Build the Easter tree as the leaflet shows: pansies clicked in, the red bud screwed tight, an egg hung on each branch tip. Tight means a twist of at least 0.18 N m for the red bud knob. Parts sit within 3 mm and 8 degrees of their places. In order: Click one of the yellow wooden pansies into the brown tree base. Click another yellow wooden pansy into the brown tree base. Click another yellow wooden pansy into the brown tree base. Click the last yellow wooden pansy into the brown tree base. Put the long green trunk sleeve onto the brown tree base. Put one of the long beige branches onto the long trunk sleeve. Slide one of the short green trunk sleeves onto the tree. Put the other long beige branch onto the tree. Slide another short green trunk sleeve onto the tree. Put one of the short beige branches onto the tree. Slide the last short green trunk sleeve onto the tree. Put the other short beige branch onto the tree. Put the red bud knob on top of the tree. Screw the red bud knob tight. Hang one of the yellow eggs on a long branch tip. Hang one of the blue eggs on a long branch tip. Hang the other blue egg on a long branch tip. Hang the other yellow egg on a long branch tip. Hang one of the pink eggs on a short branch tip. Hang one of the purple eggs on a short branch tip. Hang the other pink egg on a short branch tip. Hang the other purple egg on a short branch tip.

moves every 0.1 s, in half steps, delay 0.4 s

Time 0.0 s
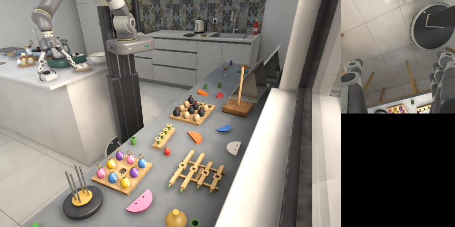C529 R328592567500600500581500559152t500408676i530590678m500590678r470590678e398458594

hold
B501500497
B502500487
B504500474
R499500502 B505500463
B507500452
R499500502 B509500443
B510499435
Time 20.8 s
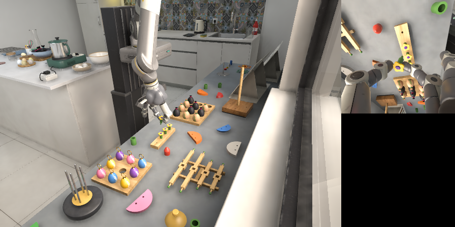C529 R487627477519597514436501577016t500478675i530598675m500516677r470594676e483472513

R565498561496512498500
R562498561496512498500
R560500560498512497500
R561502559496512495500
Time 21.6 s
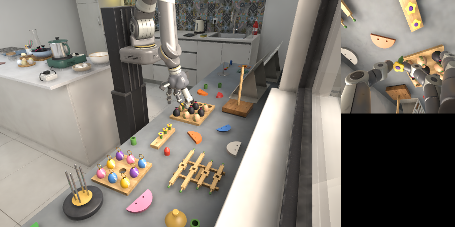C529 R516626503524597503452509587015t500478675i530598675m500516677r470594676e487464525

R525496527499504498500
R525498524499504498500e537496530
R527500523498504497500e539496533
R528498524498506497500e539496536
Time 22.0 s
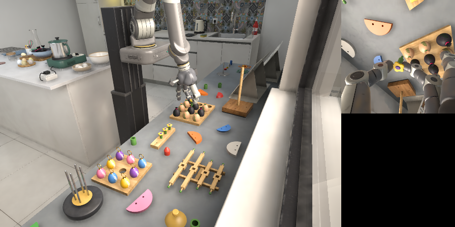C529 R524626511525597500458511590015t500478675i530598675m500516677r470594676e485463526

R535498534497508500500e546496546
R542498544497508500500e552498554
R551500552496510498500e553500562
R557500557493512498500e553502568
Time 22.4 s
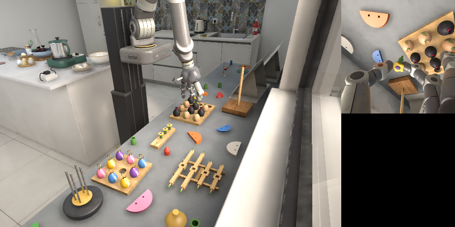C529 R530625516526597498461513591015t500478675i530598675m500516677r470594676e494462533

R557500557494512499500e549502573
R559500556496512498500
R558500554496512498500
R555500551496510498500
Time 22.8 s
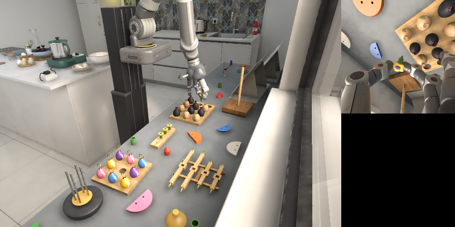C529 R541625527526596493468516594015t500478675i530598675m500516677r470594676e505462545

R556500553496510498500
R560500558494512499500
R567502560494512499500
R570510555495512496500
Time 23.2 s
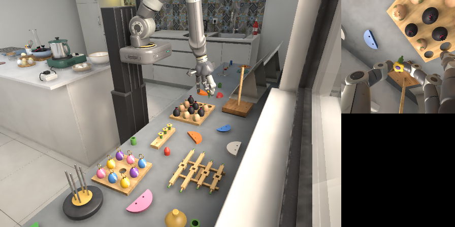C529 R552625538527596488476519595015t500478675i530598675m500516677r470594676e514463562

R568518549496510498500
R562526541496508498500
R556530536496508498500
R547530527496506498500
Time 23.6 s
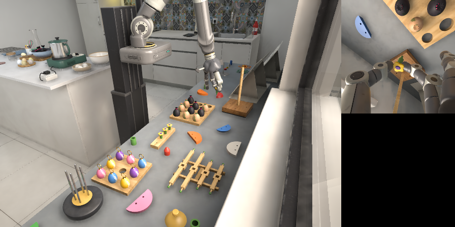C529 R567626550526595483485522596015t500478675i530598675m500516677r470594676e521468582

R541526522499504498500
R532522516499504498500
R525516514
R517510510499502498500
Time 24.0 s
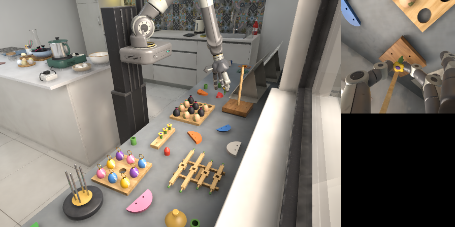C529 R580632558526594478492525597015t500478675i530598675m500516677r470594676e529477595

R509506506
hold
R500500500
hold
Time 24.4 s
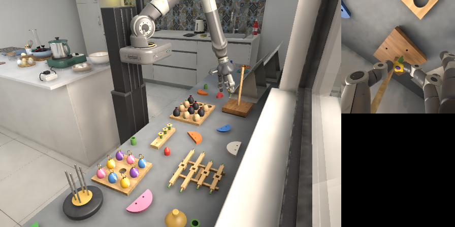C529 R587636562526594476495526596015t500478675i530598675m500516677r470594676e532482600

Ri500499500m500481493
hold
R499504498
R500508500i500498501
R500514500
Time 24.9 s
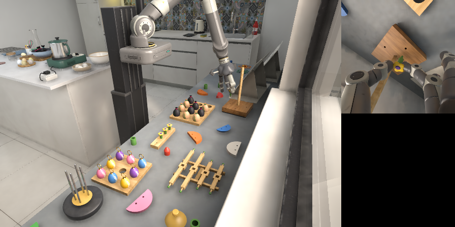C529 R588637562526594476495526596015t500478675i530598675m500516677r470594676e532483600

R500520500
R500524500
R501524502
R501522502500502500500
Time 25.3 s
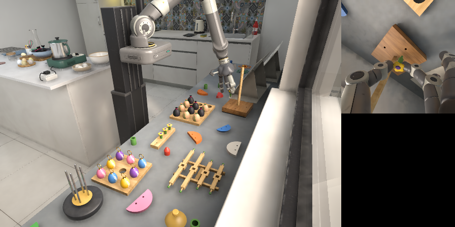C529 R588638562526594476495526596015t500478675i530597676m500517677r470594676e533484600

R500518500
R500516500
R500512500
R500508500
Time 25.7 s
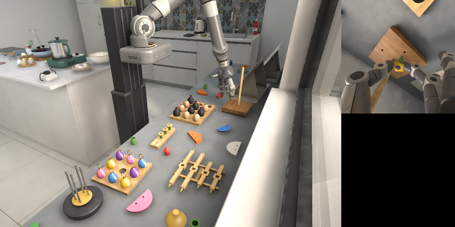C529 R588643562526594476495526596015t500478675i530595676m500517677r470594676e536489601

R502504499
hold
R500500500
hold
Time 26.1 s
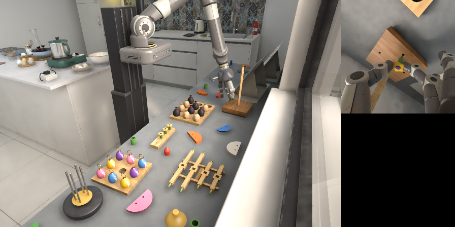C529 R588646562526594476496526596015t500478675i530595676m500517677r470594676e537491601

hold
R501500502
R501502502
R501504502
R500504500
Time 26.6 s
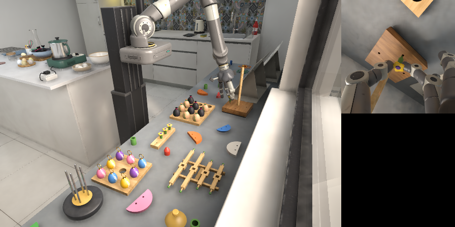C529 R588647562526594476496526596015t500478675i530595676m500517677r470594676e538491601

R500504500
R500504500
R500504500
R498506501
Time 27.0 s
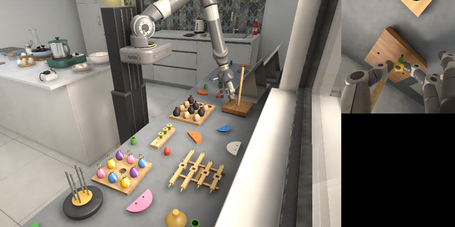C529 R588648563526594476496526596015t500478675i530595676m500517677r470594676e538492601

R497508500
R499506498
R500504500
hold
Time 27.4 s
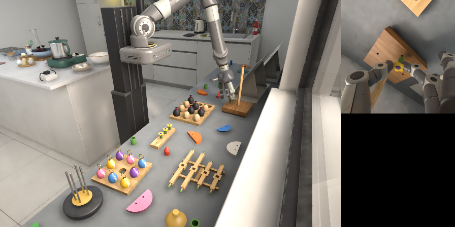C529 R588649563526594476496526596015t500478675i530595676m500516677r470594676e538493602

hold
hold
R499502498
R499504498
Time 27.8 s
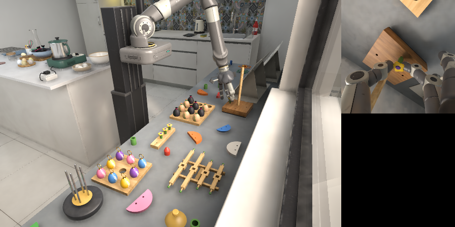C529 R588650563526594476496526596015t500478675i530595676m500516677r470594676e539494602

R500506500
R500506500
R500504500
R500504500
R500504500
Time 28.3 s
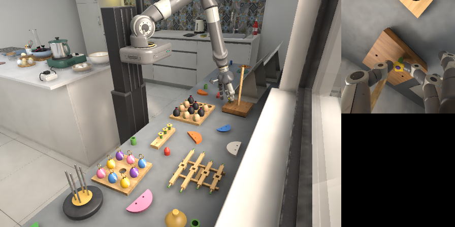C529 R588650563526594476496526596015t500478675i530595676m500516677r470594676e539494602

hold
R500502500t500511496i500499500m500485494
R499504498t500506498m500492497
R499506498t500505499i500499500m500494498
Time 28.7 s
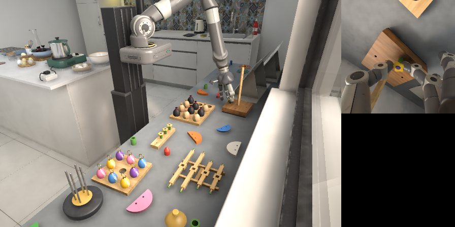C529 R588651563526594476496526596015t500478675i530595676m500516677r470594676e540495602

Rt500507498m500491497
R500504500t500509497m500489496
Rt500510496m500487495
Rt500512496m500485494
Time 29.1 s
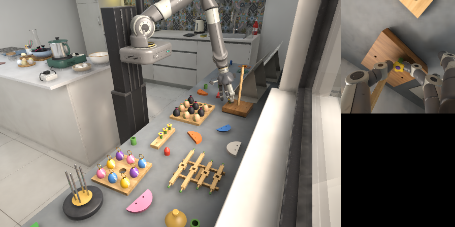C529 R588652563526594476496526596016t500477675i530594677m500517677r470594676e540496601

Rt500513495m500482493
Rt500514495
R498504501
R498506501m500482493
R498508501
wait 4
R498504501
R498502501
R498498501
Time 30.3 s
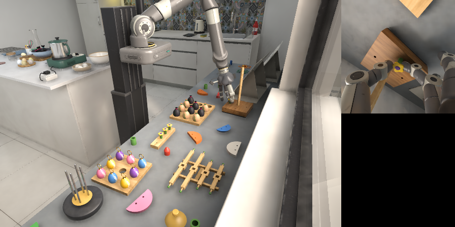C529 R589652563526594476496526597015t500478675i530594677m500516677r470594676e540496601

R498496501
R498494501
hold
R498494501
Rt500509497m500488496
Rt500504499m500494498
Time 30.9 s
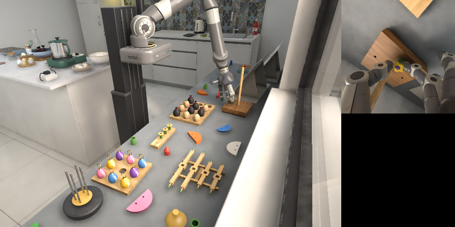C529 R588652563526594476496526597015t500478675i530594677m500516677r470594676e540495601

Rm500493498
hold
R500498500
R500494500
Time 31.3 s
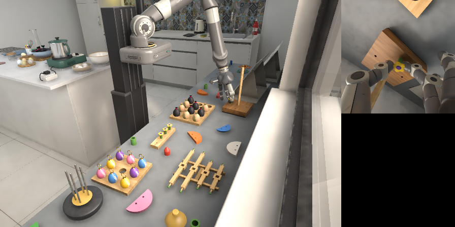C529 R588651563526594476496526596015t500479675i530594677m500517678r470594676e539495602

R500492500
R500492500
R500492500t500506498m500491497
R500490500
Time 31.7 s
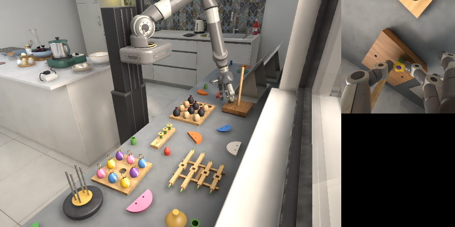C529 R588650563526594476496526596016t500478675i530594677m500518678r470594676e539494602

R500490500
R499492498
hold
R502498499
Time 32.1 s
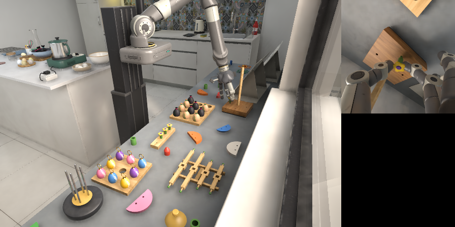C529 R588648563526594476496526596016t500479675i530594677m500518678r470594676e538493602

hold
hold
hold
R499500498505500504500
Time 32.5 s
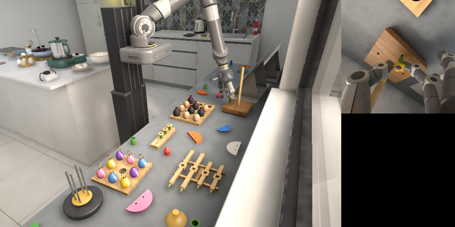C529 R588647563526594476496526596016t500479675i530594677m500518678r470594676e538492601

R499500496511500504500
R500502493512500503500t500506498m500489496
R499502496511500502500t500507498m500488496
R500500500508500501500
R500500500
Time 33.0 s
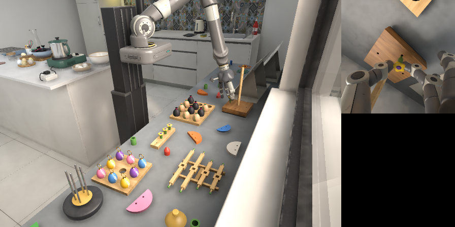C529 R588647563524594478495524597016t500479675i530594677m500518678r470594676e539490596

hold
hold
hold
R501500502
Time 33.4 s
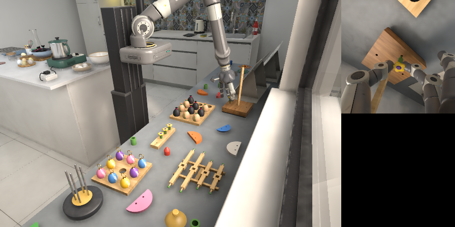C529 R588648562523596485495517598015t500479675i530594677m500517678r470594676e539489587

hold
R500502500
R500504500
R500506500
R502506499
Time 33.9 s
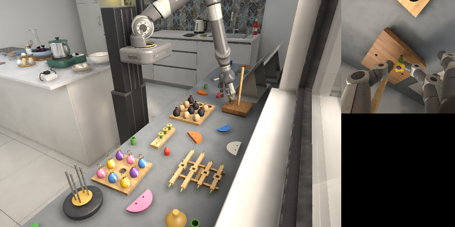C529 R589648562523596485495517598015t500479675i530594677m500517678r470594676e539489587

R500508500
R500508500
R500508500
R500508500
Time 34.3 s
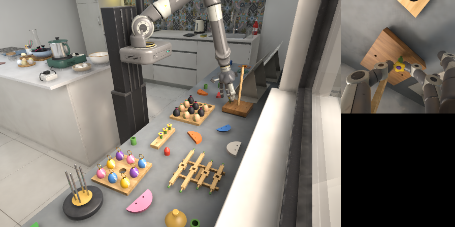C529 R589649562523596485495517598015t500479675i530594677m500517678r470594676e540490587

hold
Rt500507497m500487495
Rt500507497m500487495
Rt500508497m500485494
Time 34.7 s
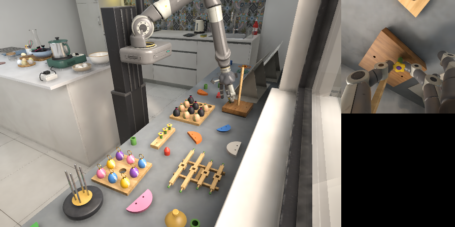C529 R589651563523596485495517598013t500480675i530594677m500516678r470594676e541492587

Rt500510496m500482492
R496500498t500511496m500482492
R495502496t500512496m500483493
Rt500510497m500484493
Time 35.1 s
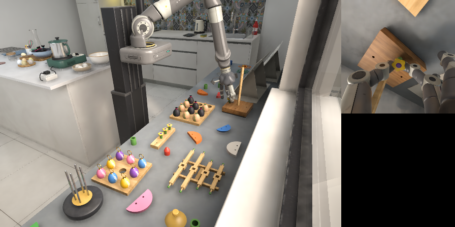C529 R589651563523596485495516599006t500483674i530594677m500512677r470594676e541492587

Rt500510497
Rm500485493
Rt500510496
Rt500510496m500485493
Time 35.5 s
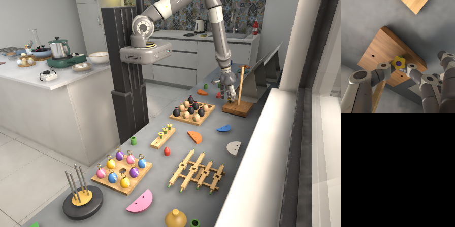C529 R590651562524596485495516599000t500486673i530594677m500506674r470594676e541492587

R490504500
hold
R489504498m500485493
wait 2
R490504500t500511496
R493504500
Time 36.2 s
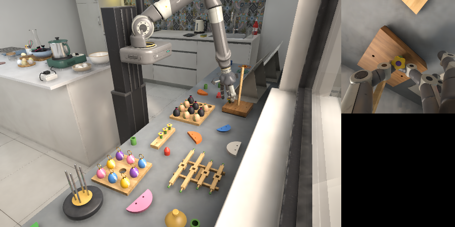C529 R590651562524596485495517599000t500486674i530594677m500505674r470594676e541492587

R494502499
R497502500m500485493
R497502500
R500500500t500497502i500531480m500505503r500530481
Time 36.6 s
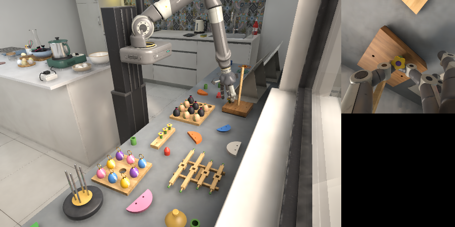C529 R590651562524596485495517599000t500486674i530594677m500505675r470594676e541492587

R501500502t500502499i500527483m500497499r500527484
R503500500t500508497i500515491m500488495r500515491
Rt500499500i500510492m500501501r500510492
Rt500503499i500502499m500496498r500502498
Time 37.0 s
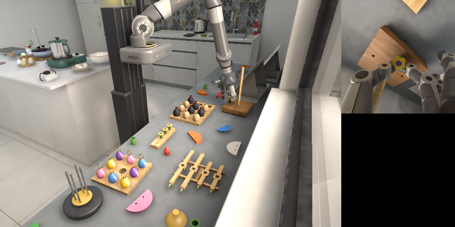C529 R590651562523596485495517599000t500486674i530599674m500505675r470599674e541493587

Rt500504499i500493505m500494498r500496503
Rt500502501i500503497m500500502r500503497
Rt500495501m500511502r500505496
Rt500487501m500519501r500512490
